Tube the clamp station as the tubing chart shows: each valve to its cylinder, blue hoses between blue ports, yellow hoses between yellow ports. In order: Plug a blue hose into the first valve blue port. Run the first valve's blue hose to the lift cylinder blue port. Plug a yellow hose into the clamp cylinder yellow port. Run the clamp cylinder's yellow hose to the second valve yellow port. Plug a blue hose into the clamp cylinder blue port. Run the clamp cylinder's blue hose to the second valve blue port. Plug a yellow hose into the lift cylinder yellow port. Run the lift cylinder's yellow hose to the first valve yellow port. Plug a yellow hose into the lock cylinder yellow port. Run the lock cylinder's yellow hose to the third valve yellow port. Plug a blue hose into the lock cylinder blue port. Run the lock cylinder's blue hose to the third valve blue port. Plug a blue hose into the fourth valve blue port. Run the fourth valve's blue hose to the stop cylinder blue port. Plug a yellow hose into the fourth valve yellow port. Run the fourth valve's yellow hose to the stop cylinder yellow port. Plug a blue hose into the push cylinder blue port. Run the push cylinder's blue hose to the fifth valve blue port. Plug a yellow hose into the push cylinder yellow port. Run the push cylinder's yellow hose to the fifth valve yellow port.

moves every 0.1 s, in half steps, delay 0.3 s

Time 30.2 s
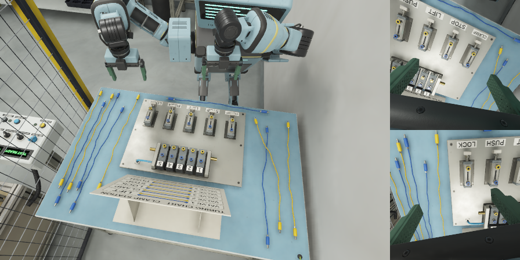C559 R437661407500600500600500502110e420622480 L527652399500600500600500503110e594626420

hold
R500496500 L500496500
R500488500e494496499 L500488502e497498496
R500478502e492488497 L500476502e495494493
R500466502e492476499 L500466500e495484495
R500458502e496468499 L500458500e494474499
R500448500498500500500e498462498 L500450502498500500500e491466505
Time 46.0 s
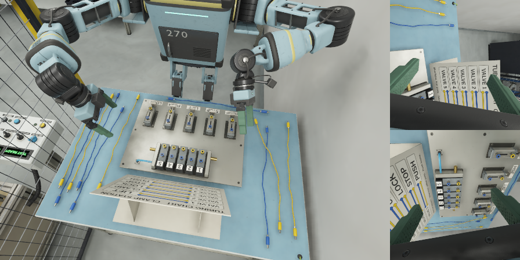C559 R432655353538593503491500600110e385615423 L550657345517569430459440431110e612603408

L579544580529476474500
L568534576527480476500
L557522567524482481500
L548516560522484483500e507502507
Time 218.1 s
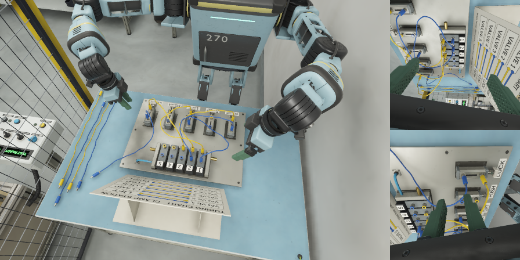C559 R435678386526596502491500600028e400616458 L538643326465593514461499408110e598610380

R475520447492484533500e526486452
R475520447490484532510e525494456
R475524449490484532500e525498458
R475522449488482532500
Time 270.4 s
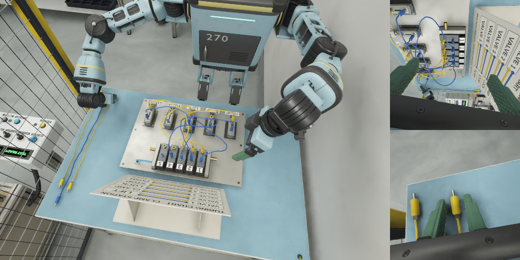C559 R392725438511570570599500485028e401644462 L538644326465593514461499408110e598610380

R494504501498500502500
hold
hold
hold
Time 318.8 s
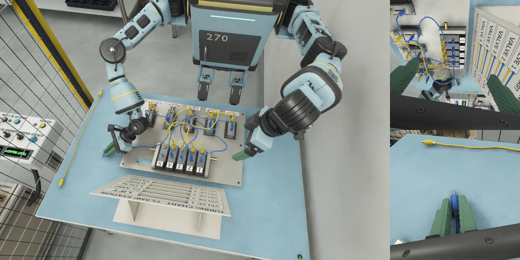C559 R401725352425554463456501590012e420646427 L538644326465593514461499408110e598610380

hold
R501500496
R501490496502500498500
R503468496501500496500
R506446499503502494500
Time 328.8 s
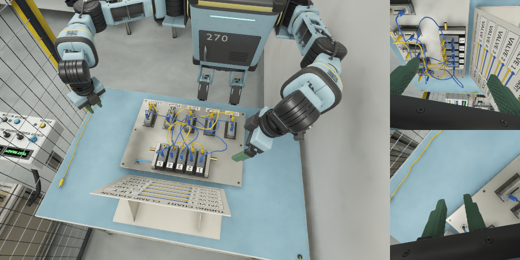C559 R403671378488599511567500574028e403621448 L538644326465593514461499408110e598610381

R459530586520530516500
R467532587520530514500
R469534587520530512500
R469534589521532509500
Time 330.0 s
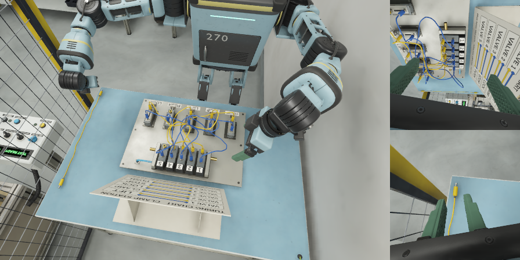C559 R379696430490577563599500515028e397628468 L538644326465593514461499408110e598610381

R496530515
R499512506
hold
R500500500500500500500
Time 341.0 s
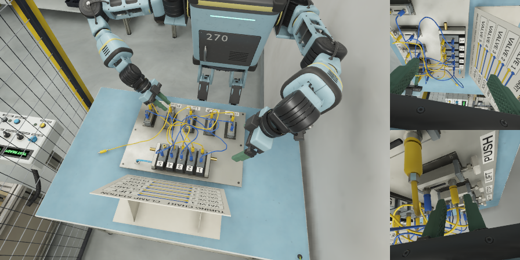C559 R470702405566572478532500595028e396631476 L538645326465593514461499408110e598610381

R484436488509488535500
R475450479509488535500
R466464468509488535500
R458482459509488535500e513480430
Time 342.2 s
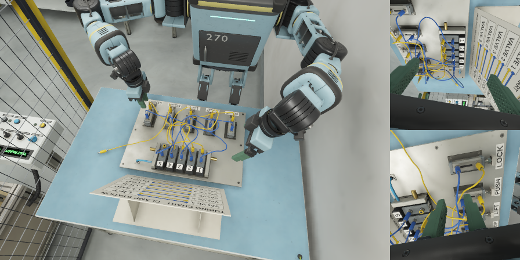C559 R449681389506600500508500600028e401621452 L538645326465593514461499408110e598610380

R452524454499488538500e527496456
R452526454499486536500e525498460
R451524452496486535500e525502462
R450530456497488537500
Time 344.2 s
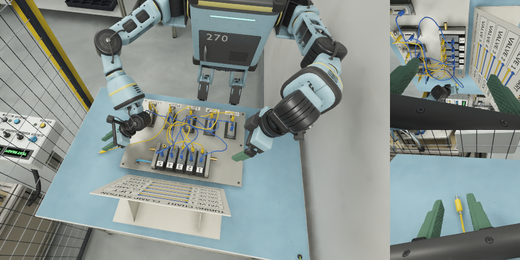C559 R403711357419555478473500596037e420635424 L538645326465593514461499408110e598610380

R483528494500494500500
R477544493500492500500
R477550493500490500500
R485546496e503538508
R492536499
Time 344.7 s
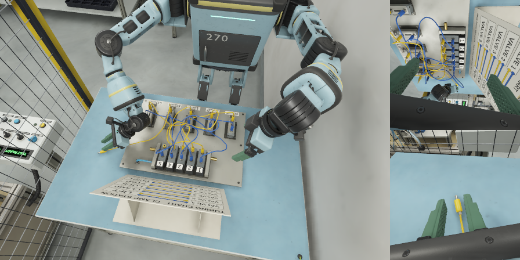C559 R402715357420555476471500596028e420637425 L538645326465593514461499408110e598610380

R496524501
R500512500498498500500
hold
hold
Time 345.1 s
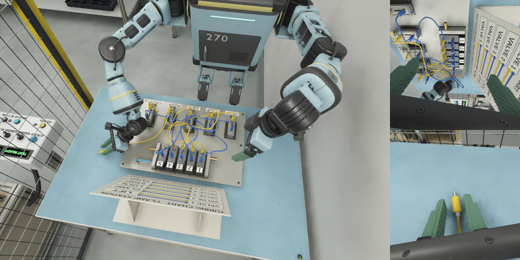C559 R398724356421555473467500595028e421644426 L538645326465593514461499408110e598610380

R502506500502500500471
hold
hold
hold
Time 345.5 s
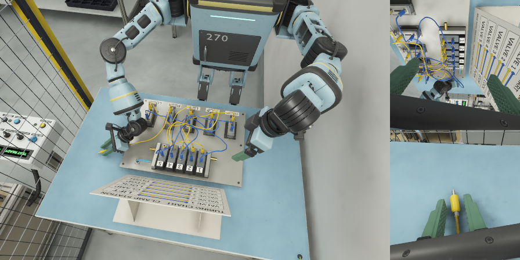C559 R398725356421554472467501594029e421645426 L538645326465593514461499408110e598610380

hold
hold
hold
R497498504
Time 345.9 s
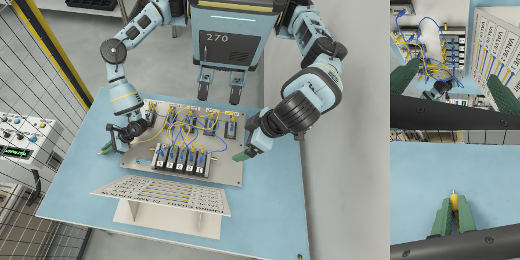C559 R398725355421554471466501594011e422645425 L538645326465593514461499408110e598610380

R497490504
R500468502501500496500
R506448499501502492500
R512430498504502485500
R518418498509502479500
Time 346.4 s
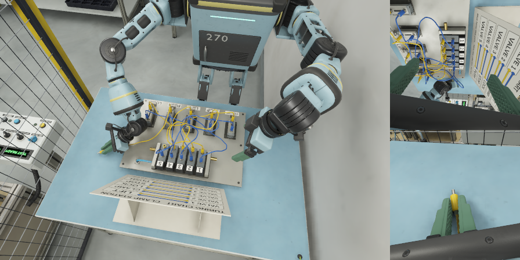C559 R398724356421554472467500594011e421644426 L538645326465593514461499408110e598610380

R526410497511502474500
R536408495510504470500e482442515
R544408494512504468500e489444509
R548408494512504468500e495450507
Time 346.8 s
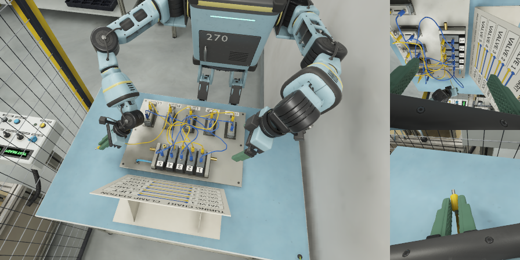C559 R400710355427563474467500595011e415635430 L538645326465593514461499408110e598610380

R550410493512504468500e500456502
R549410492512504466500
R554412493512504466500
R562414494512502466500
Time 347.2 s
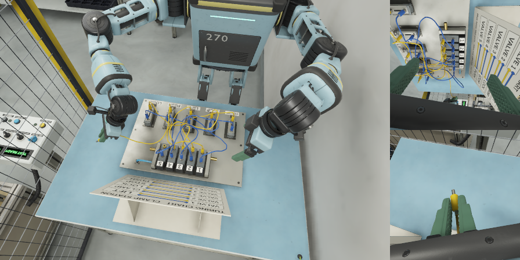C559 R409690354442580481469500595011e412623432 L538645326465593514461499408110e598610381

R572422497510502466500
R581434500511504464500
R587448503511504464500e521480479
R594462506511504464500e521484479
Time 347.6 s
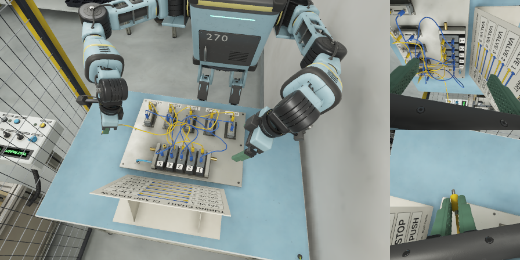C559 R421671353464593489471500596011e414615431 L538645326465593514461499408110e598610381

R598474509509504464500e518494482
R600488509509504464500e516506482
R596504510509502464500e514516482
R590524510511502464500e508528487
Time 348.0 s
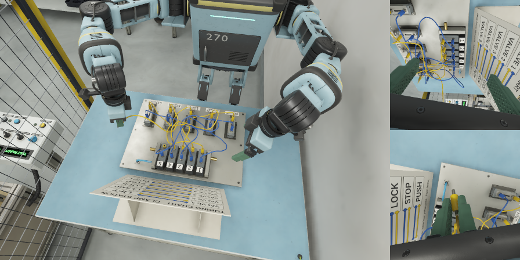C559 R439659354489599497473500596011e418611427 L538645326465593514461499408110e598610381

R574548508509504462500e501540492
R555574507509504462500
R533588506509504464500
R519600504508504467500
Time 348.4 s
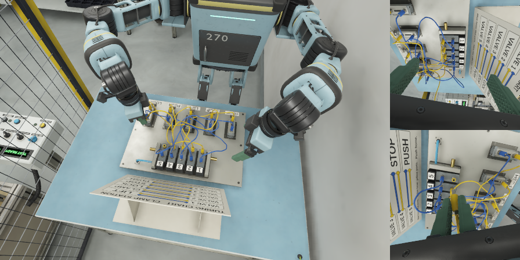C559 R460659356515599504475499597011e421614423 L538645326465593514461499408110e598610381

R508598501506502469500
R504592501505502473500e503556506
R500578502504502483500e504540503
R500562502
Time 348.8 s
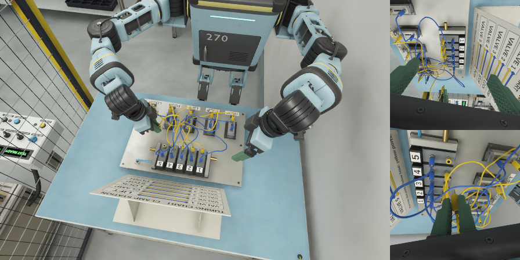C559 R469677357540591510477499597011e420627423 L538645326465593514461499408110e598610380

R500542502
R500520498
R498508498
R500504500
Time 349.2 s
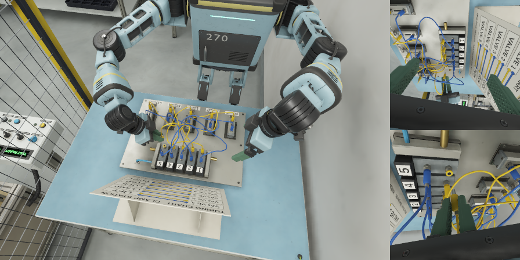C559 R469695357552584512478499598011e421637424 L538645326465593514461499408110e598610380

hold
hold
R502512500
R502524498
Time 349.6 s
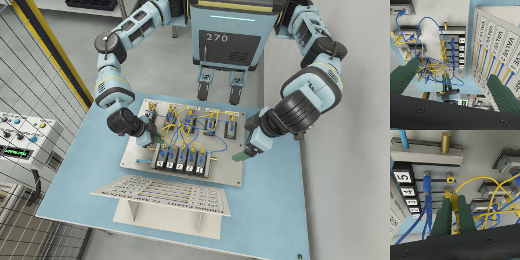C559 R469697356552585512479499598011e421639424 L538645326465593514461499408110e598610380

R502526498
R502518498
R502514498
R500514500
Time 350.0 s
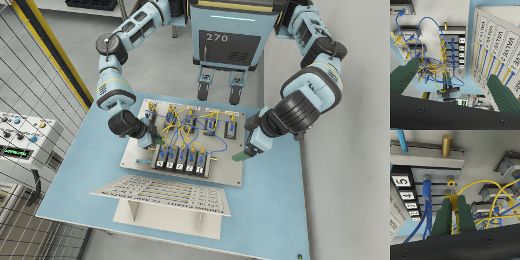C559 R469701356552585512478499598011e422640423 L538645326465593514461499408110e598610380

R500514500
R498512500
hold
R500508500500500500500
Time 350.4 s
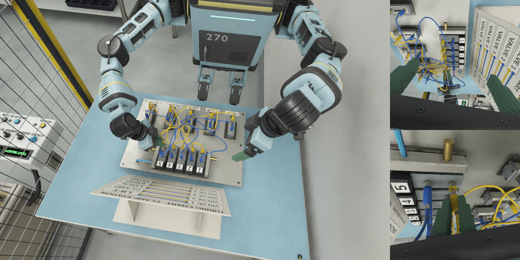C559 R470704356552585512478499598011e423642423 L538645326465593514461499408110e598610380

hold
hold
hold
R500512500
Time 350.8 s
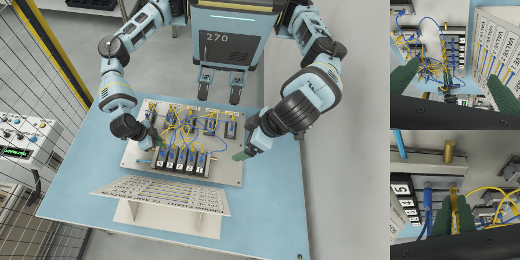C559 R470704356553584512478500598011e423643423 L538645326465593514461499408110e598610380

R500516502
R500518502
R500520502
R500524500
R500528502
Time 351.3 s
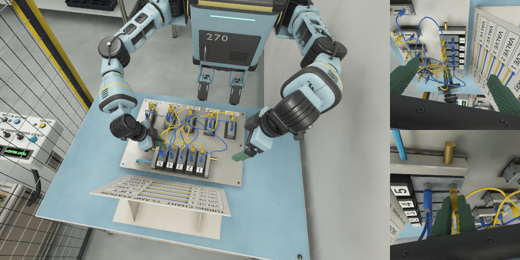C559 R469705356553584512478500598011e424643423 L538645326465593514461499408110e598610380

R500532502
R500528502
R500534502
R500538502
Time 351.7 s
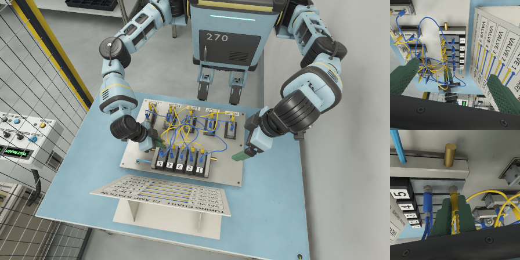C559 R470706356553584512478500598011e424644423 L538645326465593514461499408110e598610380

R500502498500500502500
L497502494
hold
hold
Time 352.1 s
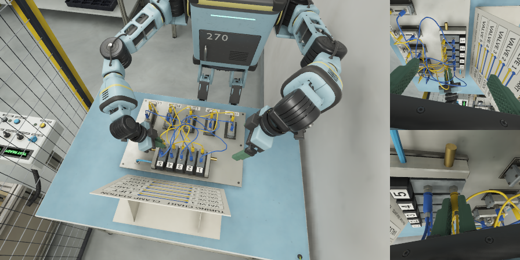C559 R470706356554583512478500598011e425645423 L538645326465593514461499408110e598610381

hold
hold
R500500502500500502500
R500498502
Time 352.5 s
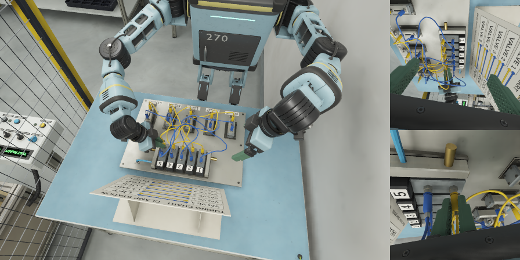C559 R470706356553584512478500598011e424645423 L538644326465593514461499408110e598610380

R500498502500500502500
hold
hold
R500498500502500500517
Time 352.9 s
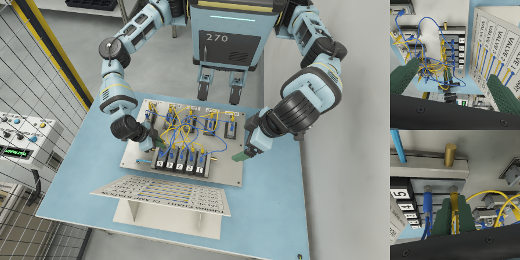C559 R470706356553584512478500598011e424644423 L538645325465593514461499408110e598610380

hold
R500498500500500500500
R500502502
R496494501
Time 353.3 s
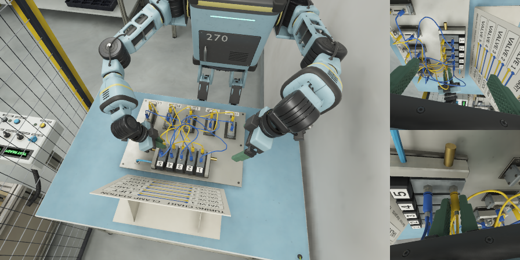C559 R470706356552584512478499598023e424644423 L538645326465593514461499408110e598610380

R490476497
R483450494
R479426495500502502500
R477408495499506504500e479450509
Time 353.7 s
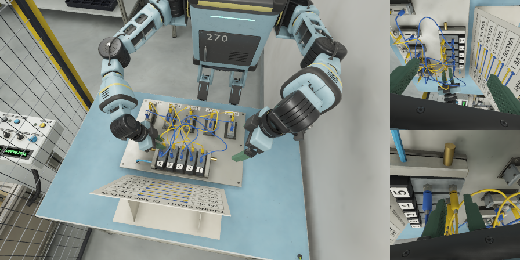C559 R469705356552584512478500598028e424644423 L538645326465593514461499408110e598610380

R479400497499510508500e477442511
R476400501499512510540e478446513
R469404506499512510540e478452519
R455408512499512510540e475454525
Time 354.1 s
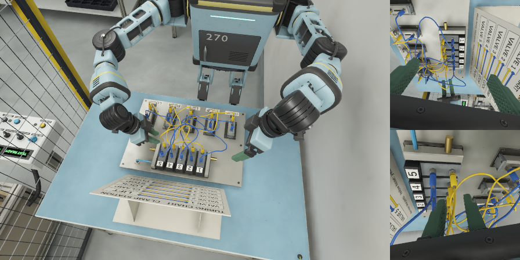C559 R464688355551586509482500598028e420637424 L538645326465593514461499408110e598610380

R442418518499512510540e474458532 L500500500
R431432525501514510540e471466538
R421434527499514510534
R419442529499512510500
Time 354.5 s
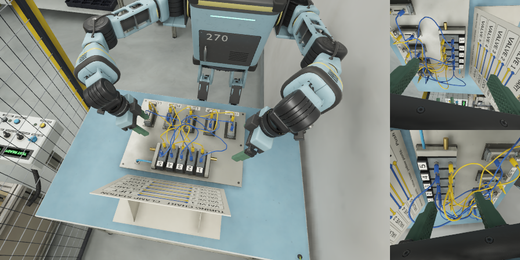C559 R457668357544590504491500600068e415625428 L538645326465593514461499408110e598610381

R419442529499512510500
R429452525501510508500
R448466519501506506500
R471480510
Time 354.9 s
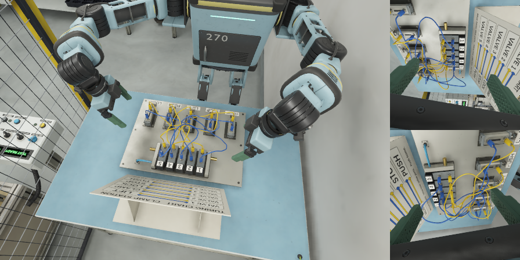C559 R440654363538593500501500600110e409619437 L538645326465593514461499408110e598610380

R488492504
hold
R500500500
hold
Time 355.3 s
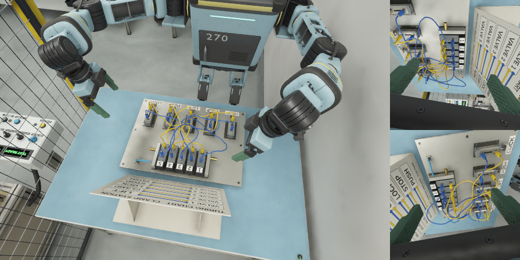C559 R430647367534594498505500600110e407616442 L538645326465593514461499408110e598610380

hold
hold
hold
hold
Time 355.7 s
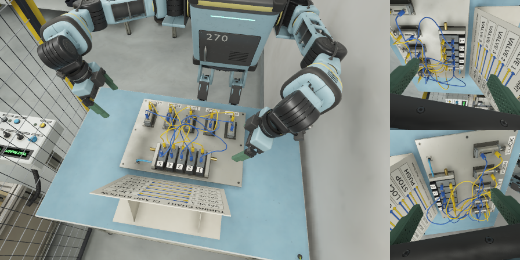C559 R430647367534594498505500600110e407616442 L538645326465593514461499408110e598610380

hold
hold
hold
hold
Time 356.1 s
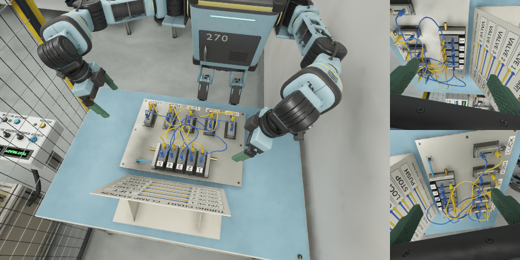C559 R430647367534594498505500600110e407616442 L538645326465593514461499408110e598610380

done
